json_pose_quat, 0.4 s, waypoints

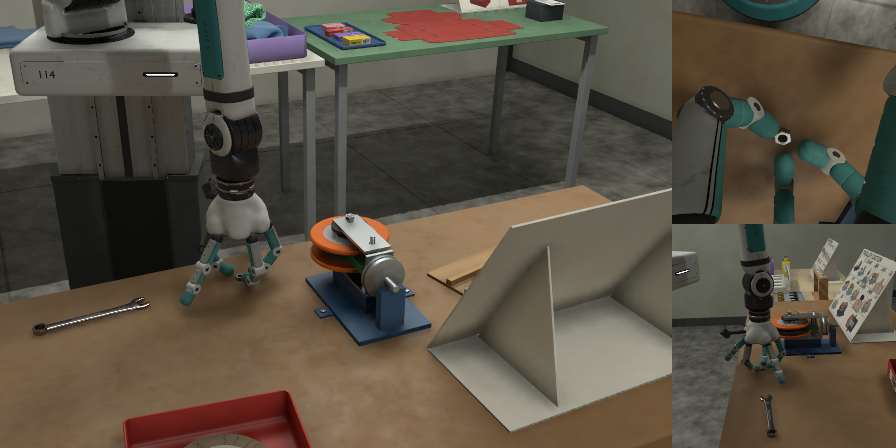R 310 261 5, 0 0 -100, 37 93 0, 25, tips 0 -20 133, 112 -36 129, 12 16 132, -12 17 133, -112 -36 130. Camera 1439 381 664, -89 3 -45, 3 100 1
{"arm": {"position": [0.310, 0.261, 0.005], "rotation": [0.001, 0.190, 0.982, 0.000], "gripper": 0.025, "thumb": [0.000, -0.020, 0.133], "index": [0.112, -0.036, 0.129], "middle": [0.012, 0.016, 0.132], "ring": [-0.012, 0.017, 0.133], "little": [-0.112, -0.036, 0.130]}}

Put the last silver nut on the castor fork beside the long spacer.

{"arm": {"position": [0.309, 0.261, -0.001], "ring": [-0.012, 0.017, 0.132], "little": [-0.114, -0.037, 0.128]}}
